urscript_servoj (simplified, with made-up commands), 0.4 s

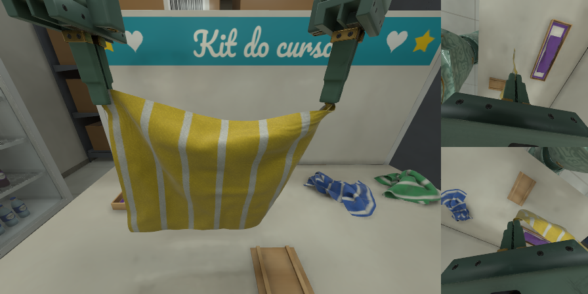R joints 161 25 -98 73 -117 159 -58, 474 -160 1205, 0 0 -100, -68 74 0, 2. L joints 168 25 -112 74 -98 146 -100, 474 170 1202, 0 0 -100, 100 1 0, 2. Torso joints 158. Base. Head 0 24. Camera 246 0 1222, 91 0 -41, 0 -100 0
right: servoj([2.8065, 0.4438, -1.7173, 1.2694, -2.0361, 2.7798, -1.0122])
right: rq_move(251)
left: servoj([2.9391, 0.4393, -1.9560, 1.2896, -1.7095, 2.5398, -1.7459])
left: rq_move(251)
set_torso([0.158])
set_base([0.000, 0.000, 0.0000])
set_head([-0.0007, 0.4190])

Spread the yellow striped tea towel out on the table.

right: servoj([2.8091, 0.4485, -1.7217, 1.2733, -2.0289, 2.7749, -0.7254])
right: rq_move(255)
left: servoj([2.9369, 0.4442, -1.9512, 1.2981, -1.7088, 2.5347, -1.7381])
left: rq_move(255)
set_torso([0.157])
set_head([-0.0011, 0.4213])
